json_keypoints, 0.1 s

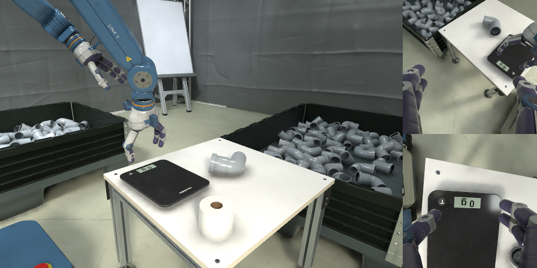R 536 -106 489, 17 25 -95, 98 6 19, 87, tips 0 -53 146, 12 52 147, -12 52 147. L 579 99 660, 44 -52 -73, -79 -61 -5, 126, tips 0 75 145, 12 -74 147, -12 -74 147. Camera 118 -674 776, 72 61 -33, 65 -76 2
{"right": {"points": [515.7, -135.8, 603.0, 483.1, -108.7, 478.6, 588.5, -102.7, 498.6], "thumb": [0.0, -52.8, 145.6], "index": [11.5, 51.7, 146.6], "middle": [-11.5, 51.9, 146.6]}, "left": {"points": [525.8, 160.6, 747.9, 521.2, 54.0, 656.6, 636.6, 143.3, 663.3], "thumb": [0.0, 75.1, 145.4], "index": [11.5, -74.1, 146.5], "middle": [-11.5, -74.1, 146.5]}}

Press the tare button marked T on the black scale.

{"right": {"points": [518.6, -126.1, 586.4, 485.8, -96.3, 462.5, 591.7, -91.3, 482.7], "thumb": [0.0, -52.9, 145.5], "index": [11.5, 52.0, 146.6], "middle": [-11.5, 52.2, 146.6]}, "left": {"points": [525.7, 160.3, 747.9, 521.1, 53.6, 656.6, 636.6, 142.9, 663.4]}}
